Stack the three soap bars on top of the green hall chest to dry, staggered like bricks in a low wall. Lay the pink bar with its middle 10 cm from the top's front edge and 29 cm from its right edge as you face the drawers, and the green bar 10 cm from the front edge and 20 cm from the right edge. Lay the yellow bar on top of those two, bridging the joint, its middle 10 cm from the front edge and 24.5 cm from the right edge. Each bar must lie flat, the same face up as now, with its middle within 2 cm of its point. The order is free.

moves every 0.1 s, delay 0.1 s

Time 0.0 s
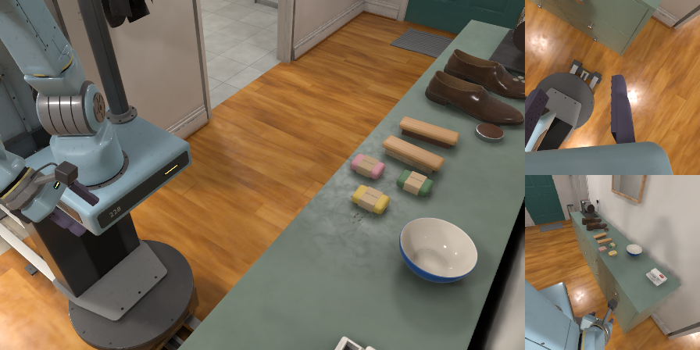C543 R423637363561579490506483402072e395530414

hold
B505500500
B518500500
B533500500
B543500500
B545500500
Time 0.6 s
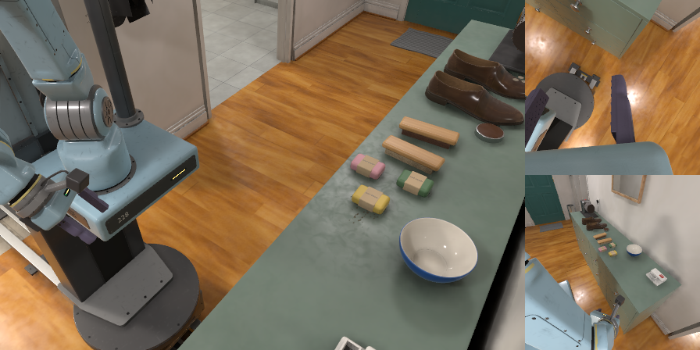C543 R431637357561579490506483402072e400530410

B539500500
B524500500
hold
hold
hold
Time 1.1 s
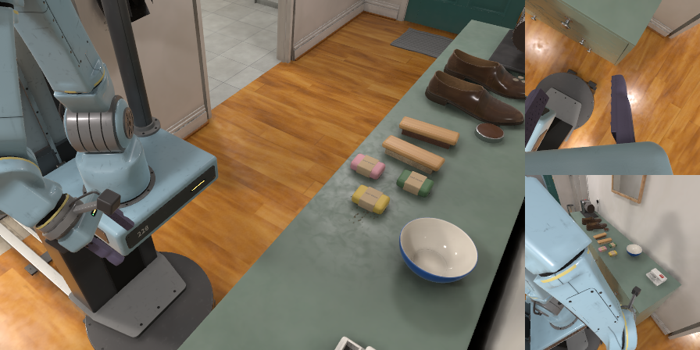C543 R442637349561579490506483402072e414530400

hold
hold
R512501503500501499500
R526502507500503499500
R540503511501504499500
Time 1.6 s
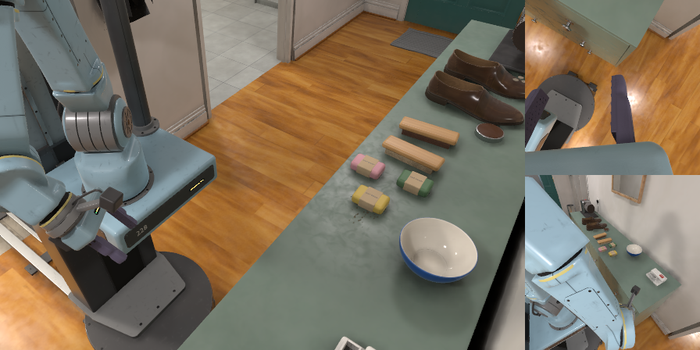C543 R445637350561578489505483402072e414530400

R548503513501505498500
R553504514501506498500
R553503513501506498500
R551503514501505498500
R548503515500505498500
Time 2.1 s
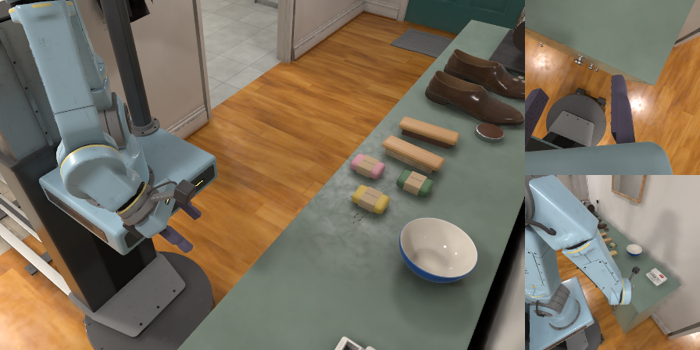C543 R471639357562577485494485401072e421530402

R544504517500505498500
R542504518500505497500
R543504517500505497500
R545504519501506498500
R545504521501506498500
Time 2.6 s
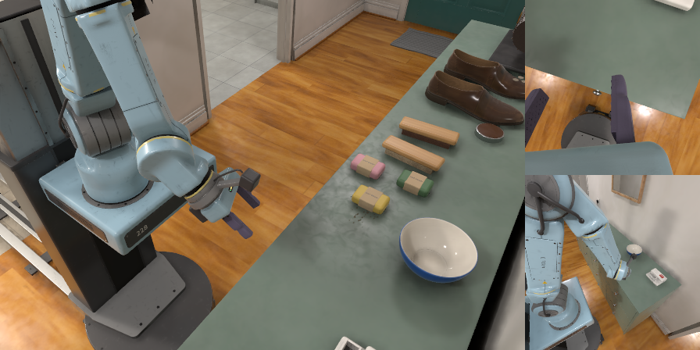C543 R495642366563574479484487402072e433532401

R544503523500506497500
R543504524500506498500
R533503520500504498500
R523502516500503498500
R518501513500503499500
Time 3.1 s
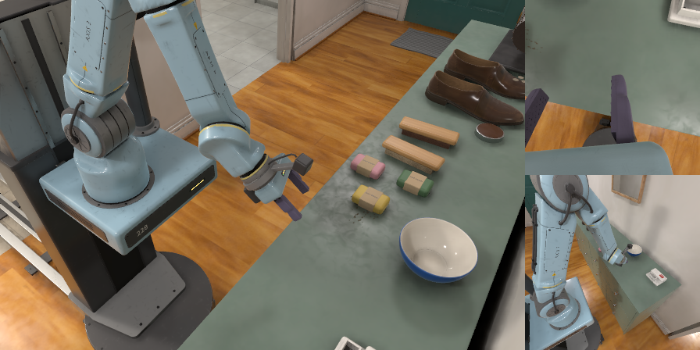C543 R516644377564572474474489404072e449535407

R517502513501503499500
R517502513501503499500
R517502514500503499500
R519502518500503498500
R519502518500503498500
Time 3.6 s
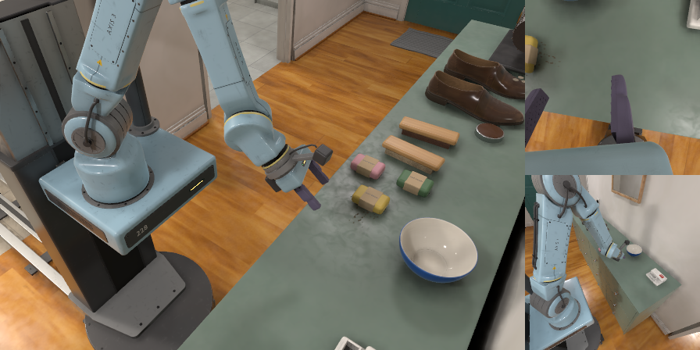C543 R526645385564572471468490406072e459537421

R519502518500503499500
R522502523500503499500
R522502526500504498500
R523503529501505498500
R525505535501506498500
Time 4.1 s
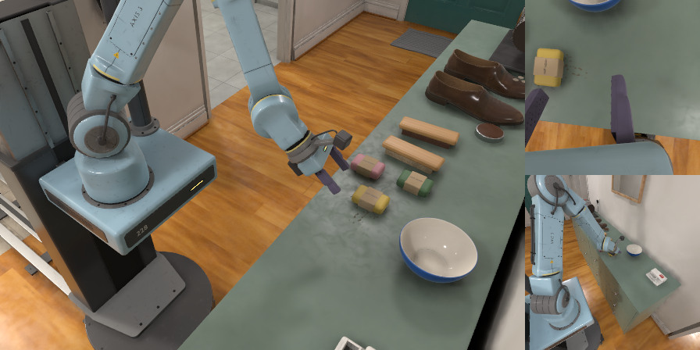C543 R537646397563570467462492408072e468544442

R527506540500506497500
R527509546500506497500
R525512547501507497500
R523515547501507497500
R522517547501507497500
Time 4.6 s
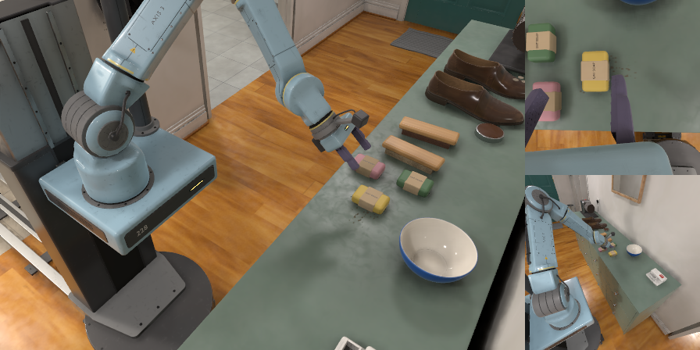C543 R551651419562568461450496414072e472559473

R520520545501506497500
R517520542501506497500
R513518535501505498500
R510514527501504499500
R506508514
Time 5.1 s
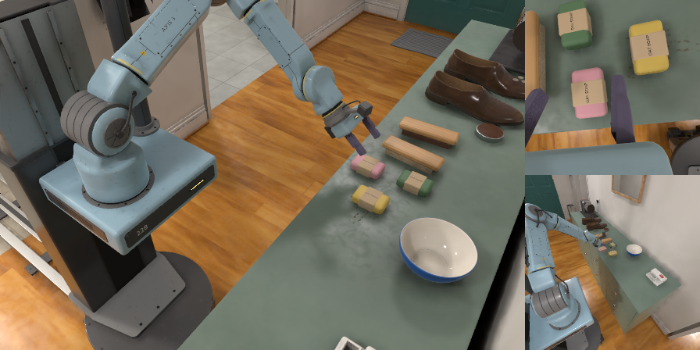C543 R560661441560566455441499420072e472577493

hold
hold
R500500500
hold
R500506500
R501515500
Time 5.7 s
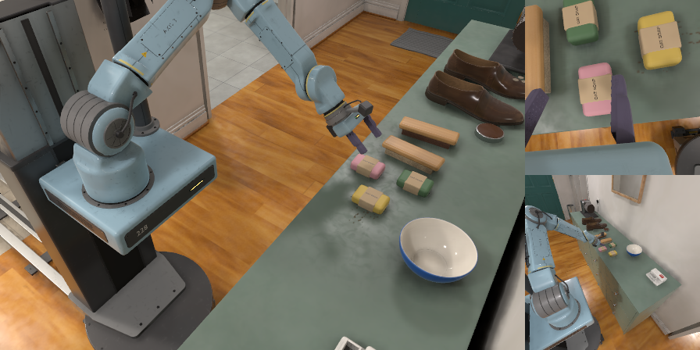C543 R561662444560566454440500420072e472580494

R502524500
R502530500
R503530499
R503526498
R503521498
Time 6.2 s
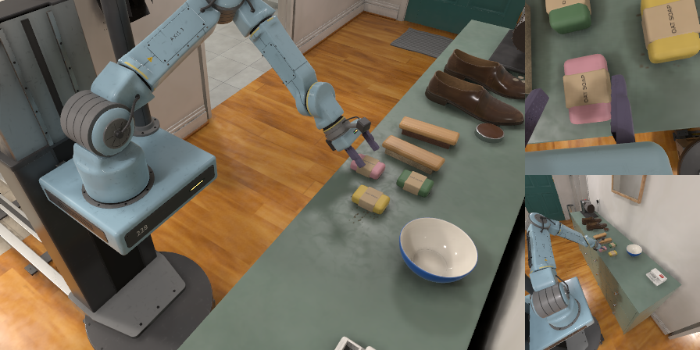C543 R562675444560566454439500420072e477591498

R503517498500500500489
R503510500
R503503503
R503500504
hold
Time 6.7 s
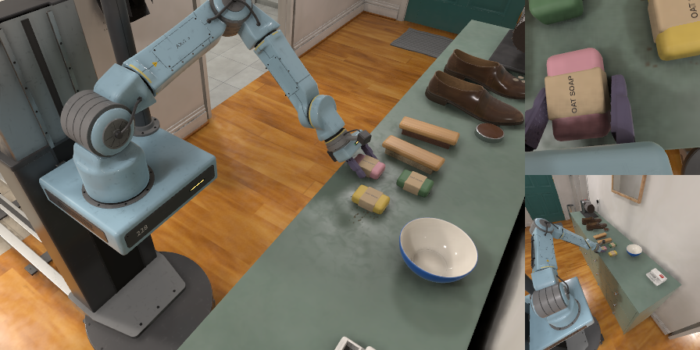C543 R564682443560566454439500421061e479598499

hold
R500500500500500500481
hold
hold
hold
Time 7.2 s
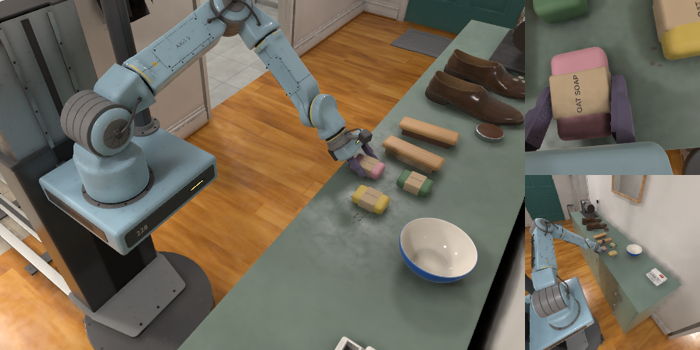C543 R565682444560566454439500420054e479598498

hold
hold
hold
R499494500
R499486500
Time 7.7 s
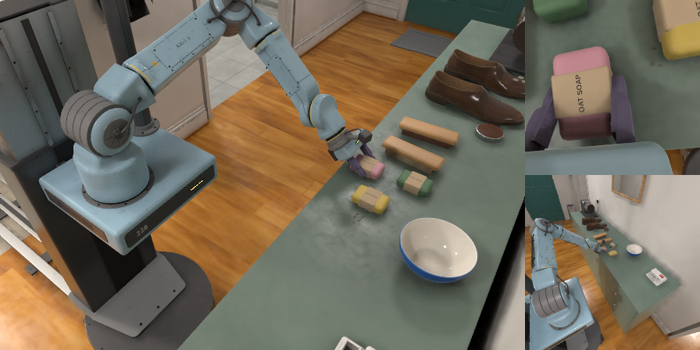C543 R564682444560566454439500420051e479598498

R500477500
R500473500
R500480500e498478490
R500491500
hold
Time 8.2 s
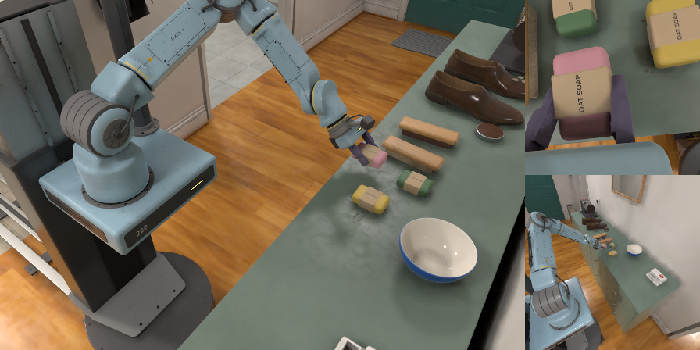C543 R564672444560566454439500420051e477588496

hold
hold
R497499492500496500500
R493497484500491500500
R490495478500486500500e497516511
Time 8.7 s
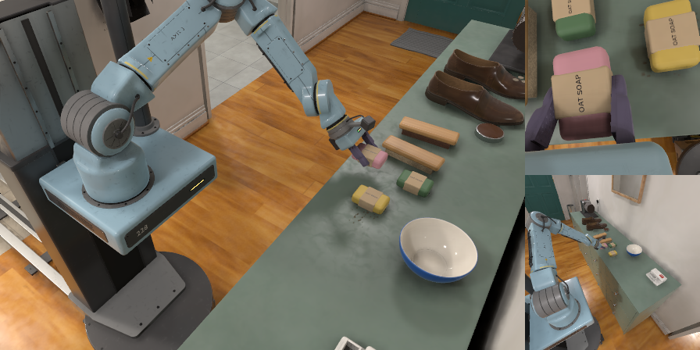C543 R564671442562566457443500418051e477588496

R488495474500484500500e502511504
R486495469500483500500e510506494
R485496467500481500500e517505487
R485498467500481500500
R485499466500481500500
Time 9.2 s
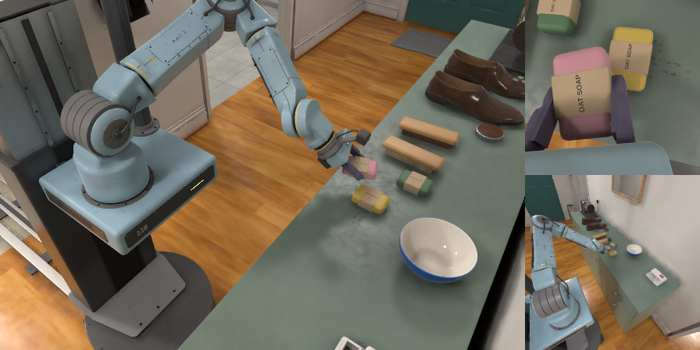C543 R556669426572566478472500404051e480593496

R485499467500481500500
R484500466501481500500
R484500466501481500500
R483500466501481500500
R483500466501481500500e526490440
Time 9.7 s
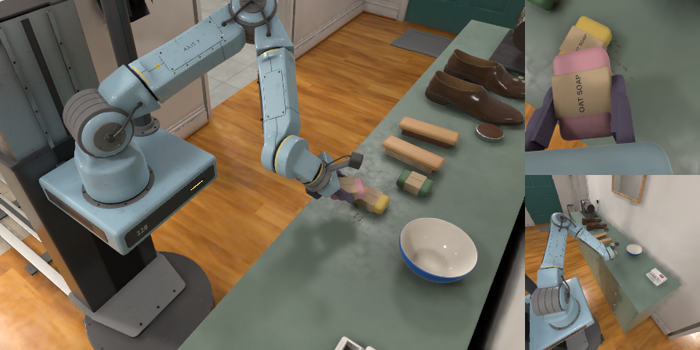C543 R548668409575565505507499400051e495592476

R483500466500480501500e521489436
R483501467500481501500
R483500466501481500500
R482500465501480500500
R482500466500480501500
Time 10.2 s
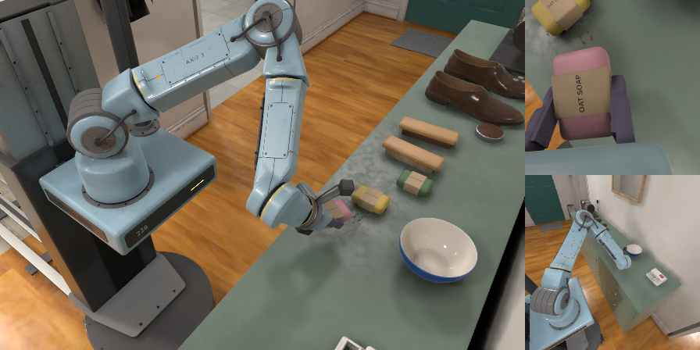C543 R538668391569565531541500409051e504585442

R482500467500481501500
R482501466500480501500e496498442
R484507470501481500500
R486514474501482500500
R490517484500486500500
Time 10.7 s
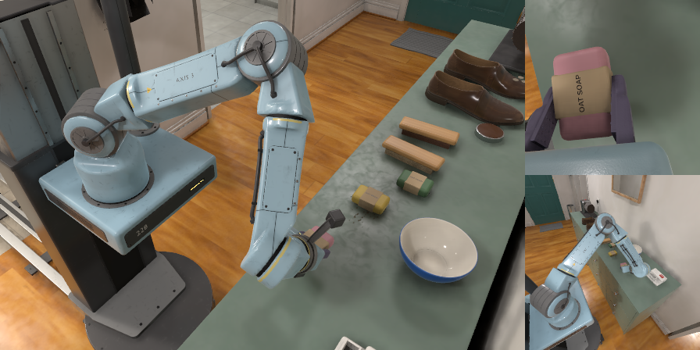C543 R529670374554565553571500429051e503583409

R495517494500490501500
R499512500500494501500
hold
hold
R500499500
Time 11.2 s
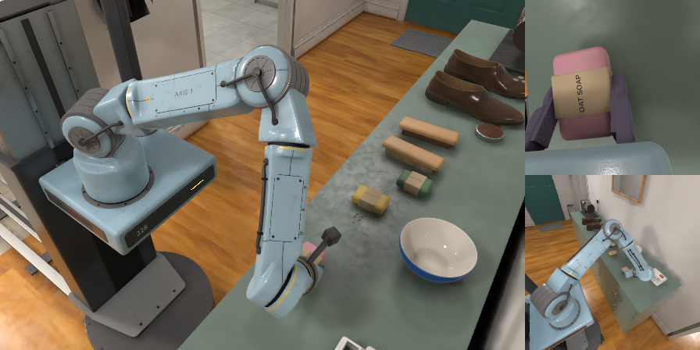C543 R527676371546566560580500439051e503588399

hold
R502506501
R504513503
R504515503
R501511502
R500507500
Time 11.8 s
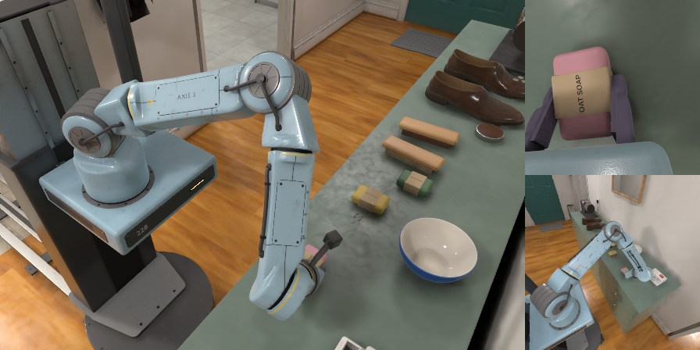C543 R529680372546566560580500439051e504591399

hold
hold
R500500500500500500500
hold
hold
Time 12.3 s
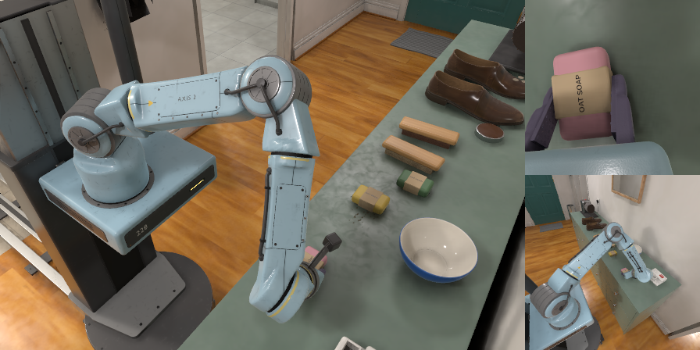C543 R529681372546565560580500439051e504592399

hold
R500500500500500500514
R500500500500500500510
hold
hold
R500498500500500500511
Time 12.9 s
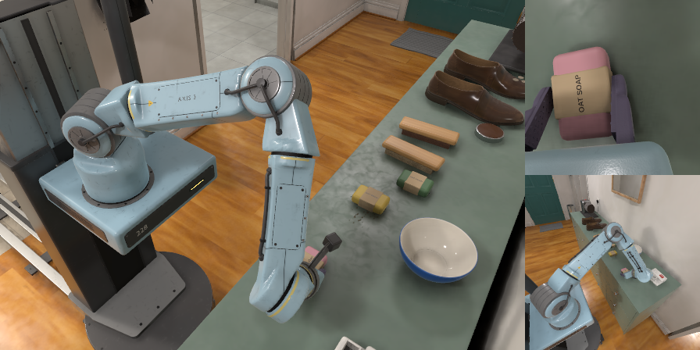C543 R529681372546565560580500439061e504592399

R501489497499500501500
R503477496499501501500
R506467499500506500500
R510464505500512499500
R517471515500516499500e500483539
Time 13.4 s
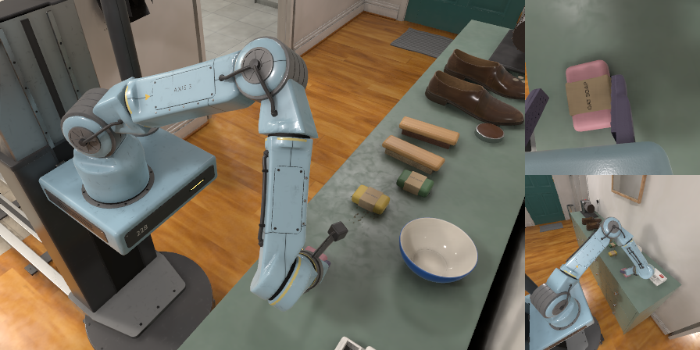C543 R530671371549566557576500434072e502585401

R523481523500518500500
R527488526500518500500
R527490526500518499500
R526492526500519499500
R526491527500519499500
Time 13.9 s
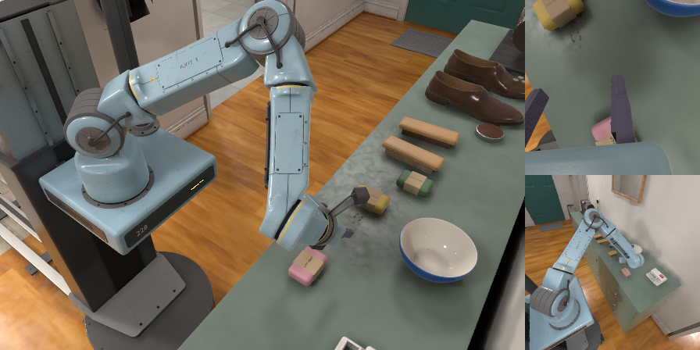C543 R543662384566565537549500413072e503581426

R526491527499518499500e497512561
R527491527499519499500e494516562
R527491527499519499500e490517559
R525492526500518499500e486515556
R525492527500519499500e484517552
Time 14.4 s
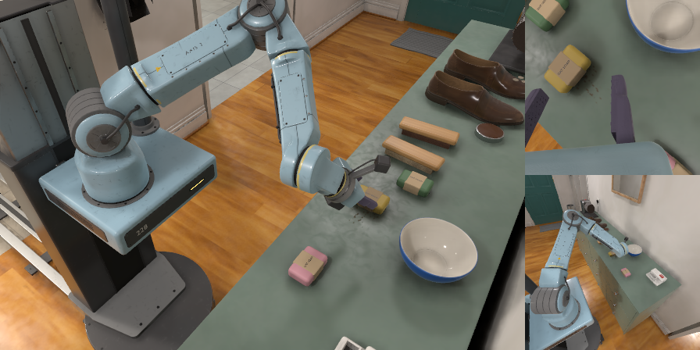C543 R557657397575564512516499401072e501587458

R525493527499519499500e482517548
R525497527499519499500e482519544
R525502527500519500500e484520537
R525507526500519500500
R524512526499519500500
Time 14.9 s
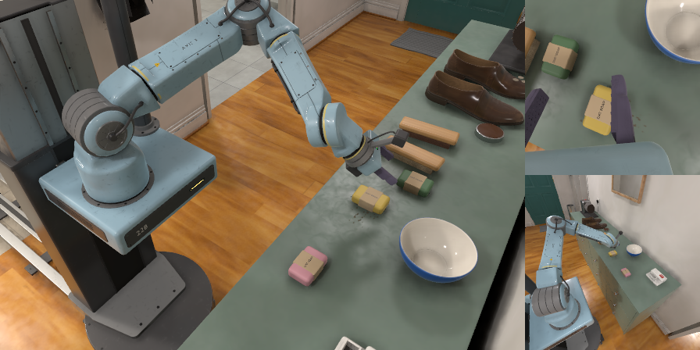C543 R571655412575564485481500402072e492596483

R522516525499518500500
R520517522499517499500
R515514516500513499500
R510510511500509500500
R508507508500507500500
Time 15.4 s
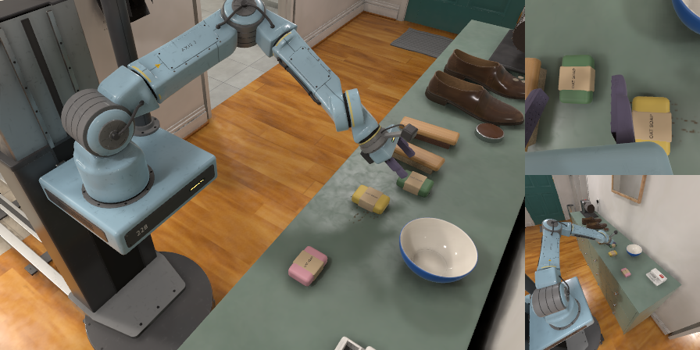C543 R581662423569563464453500412072e489601490

R507507508499507501500e503489491
R507507508499506501500e503492492
R508505508500506499500e502509502
R508506508501507499500e499534516
R506505508500506500500e497543520
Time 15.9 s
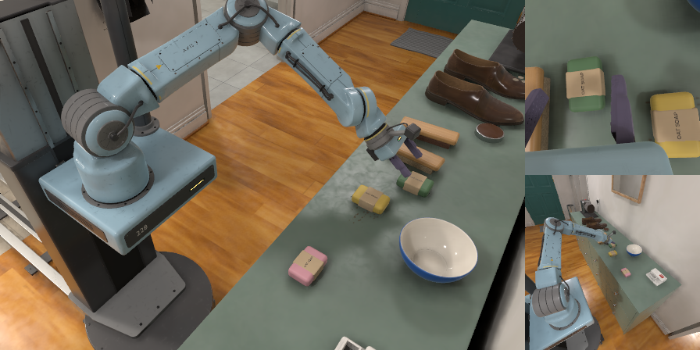C543 R585665427564563455443500418072e490598487

R503502505e497526512
hold
hold
hold
R504511499e503515500
R508521498e505529500
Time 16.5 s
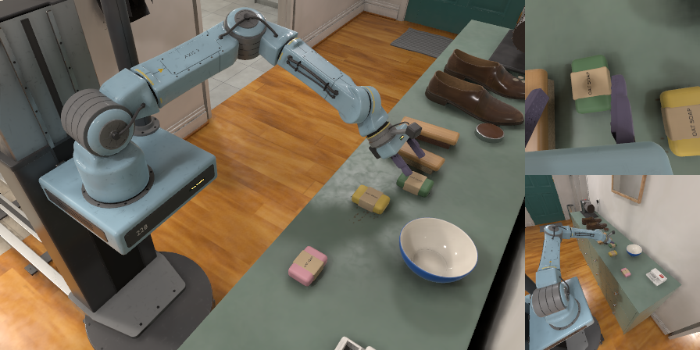C543 R586666429562563453440500420072e489610493

R510528497e507531497
R508528497e507525495
R506525497e506521495
R505519497500500500489e504522497
R504510500
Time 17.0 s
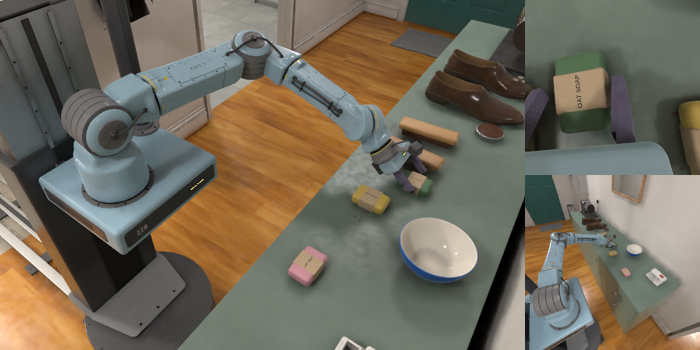C543 R591679427562563453439500420072e493624491

R504503504e495533504
R502502504e494532505
Re496513503
R500502502500500500482
hold
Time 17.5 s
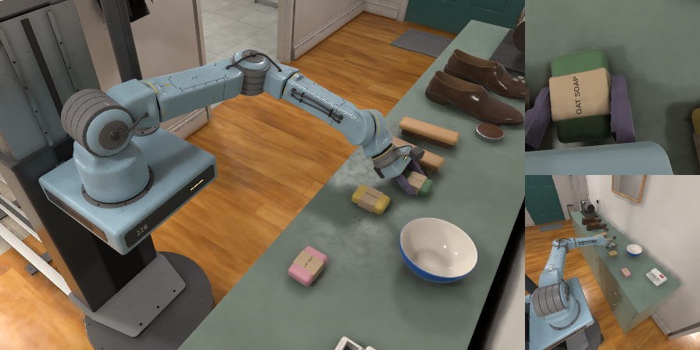C543 R592681428562562453439500421060e492636492

hold
R499501499
R500496499
R499488499
R500479499
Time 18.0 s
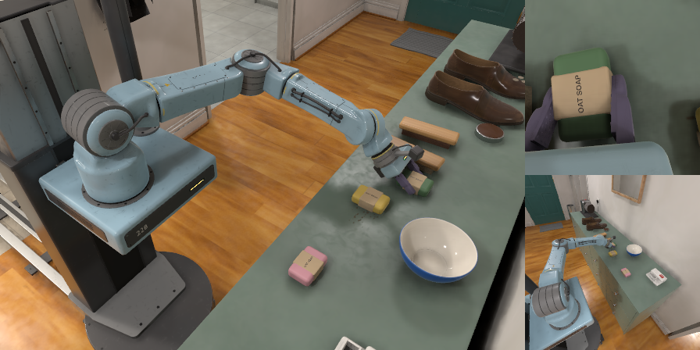C543 R592681428562562453439500421051e491636492

R500474500
R500478500
R500488501
hold
R500500500
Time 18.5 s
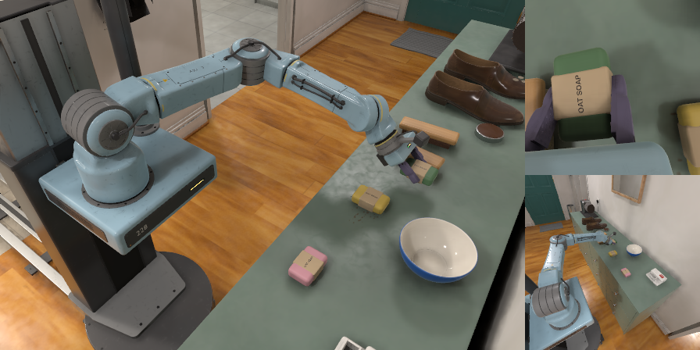C543 R592671428562563453439500421051e491628493

hold
R497499496500497500500
R491497490500493500500
R485496484500491500500e498483501
R483497483501490500500e499496501
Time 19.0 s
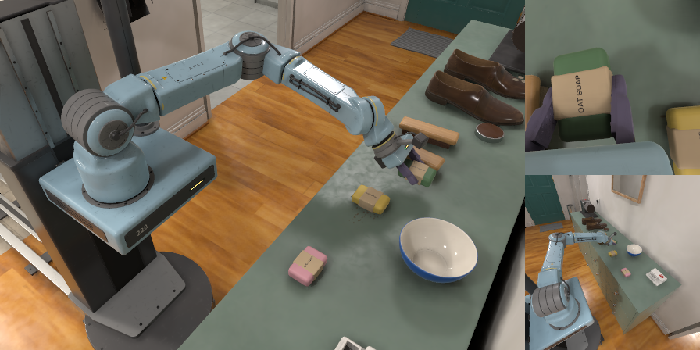C543 R590671425565562457444500417051e491624493

R483497483500489500500
R483496482500489500500
R479497478500487500500
R476497475500485500500e507509492
R472498471500483500500e513508484
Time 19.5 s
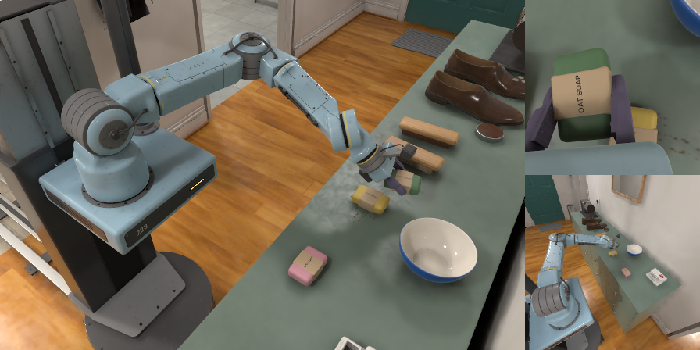C543 R579669415573563472464500407051e492624492

R471499470500482500500e517501478
R469498468500481500500e521495471
R469500468500481500500e524492463
R469500468500481501500e525487457
R468501468501481501500e525486452
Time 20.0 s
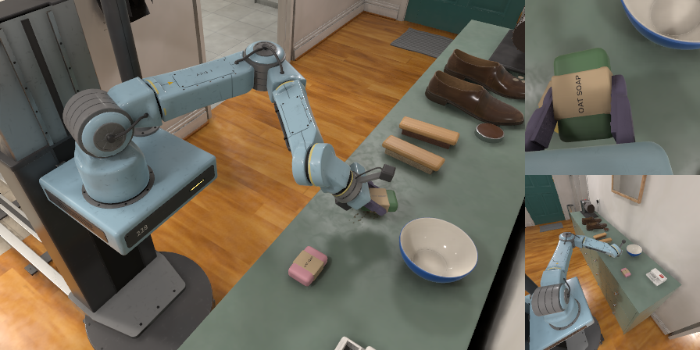C543 R562668399578562497497499400051e501624480

R468500468501481501500
R467501468501482501500
R467500468501482501500
R467500468501481501500
R467500468501481501500
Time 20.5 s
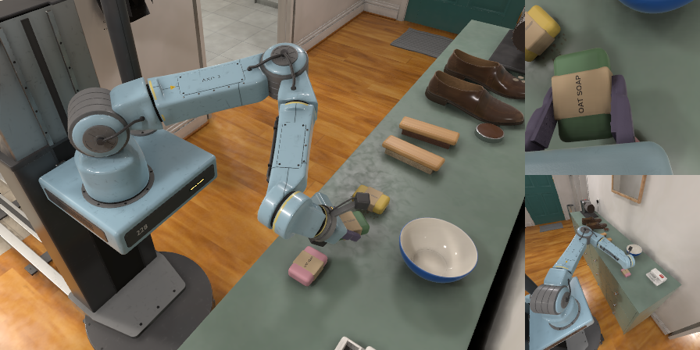C543 R545668382575562523531499405051e511612450

R466500468501480501500e497465425
R465500468501480501500e492472428
R465500468501481501500e487475432
R466500469501481502500
R466502469500481502500
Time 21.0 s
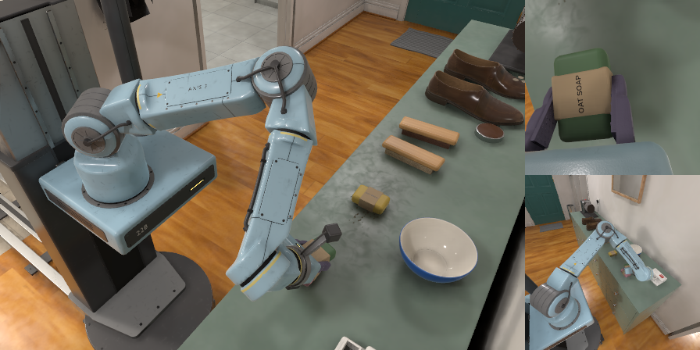C543 R527668366562562548562499421051e509595412

R470510473500483501500
R476520478500486500500
R485526487500491501500
R493526494500496501500e502522487
R498521500
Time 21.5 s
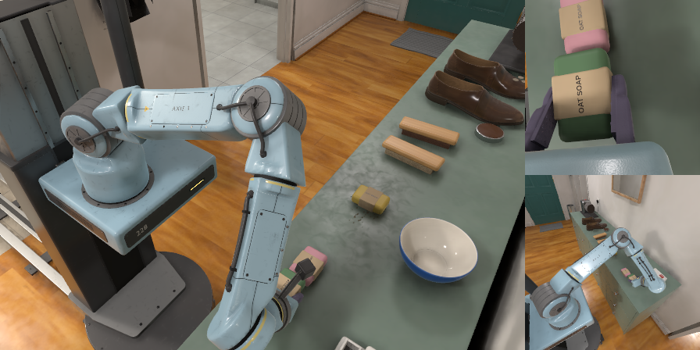C543 R515677354548563562579500439051e501595387

R500514500
R500507500
hold
hold
R500500500500500500500
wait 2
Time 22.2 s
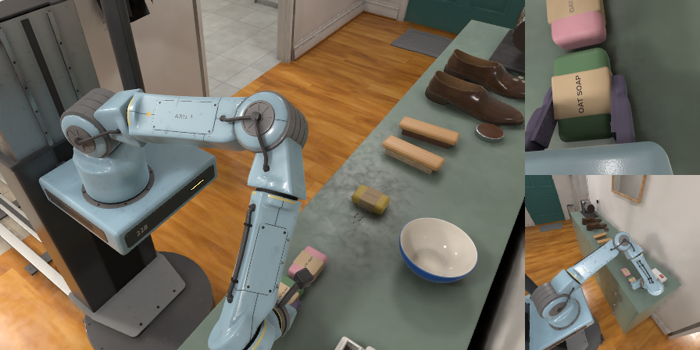C543 R515682354548562562579500439051e502601385

hold
R500500500500500500515
R500500500500500500510
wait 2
R501498500500500500511
R502488497500500501500
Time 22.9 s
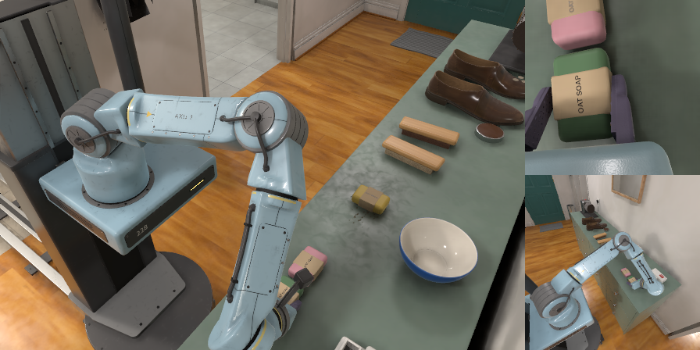C543 R515682354548562562579500439061e502601385

R503477496500501501500
R505469500499506500500
R507468507499512500500
R512476517500516500500e509487537
R517488523500518501500
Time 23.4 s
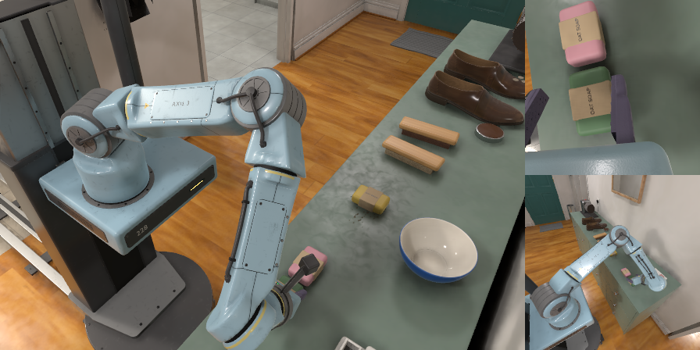C543 R517670355553563557574500432072e501591391

R520497527500519501500
R519499527500518500500
R518500528500518500500
R518501528500518500500
R519500528500519500500e509531568
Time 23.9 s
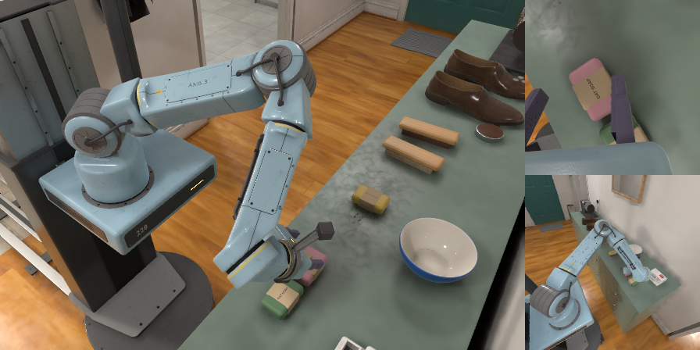C543 R527667368568564536546501411072e509595418

R519499528499519500500
R518500528499518500500
R517500528500519500500
R517500528500518501500
R517500528500518501500e478541565
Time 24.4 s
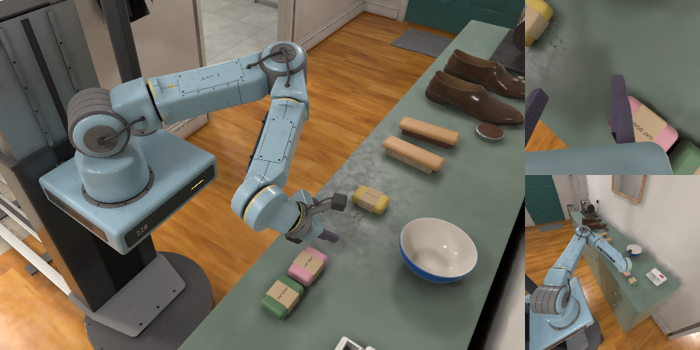C543 R536666383576565510512501401072e510614456

R518501528499519500500
R517501527499519500500
R516499527500519500500
R516501528500519501500
R516501527500519501500
